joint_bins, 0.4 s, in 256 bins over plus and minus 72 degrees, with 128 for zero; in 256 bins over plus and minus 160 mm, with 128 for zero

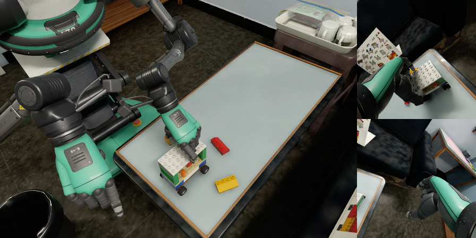R joints 60 33 -37 122 21 -103 54, 574 -143 261, 0 0 -100, 98 -19 0, 53, tips 15 0 124, 15 93 125, 6 43 74, -10 40 66, -21 39 60. L joints 43 26 -45 118 5 -87 51, 533 65 135, 0 -1 -100, -100 0 0, 40, tips 13 -9 114, 15 -84 114, 6 -44 74, -10 -40 66, -22 -40 58. Torso joints 58. Camera 837 -145 699, -54 38 -76, 65 76 -8

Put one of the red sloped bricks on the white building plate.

128 127 127 128 127 127 129 141 128 128 128 128 128 128 128 128 128 128 128 128 128 128 128 119 145 143 144 139 127 127 67 130 118 122 130 136 123 128 128 128 128 128 128 128 128 129 128
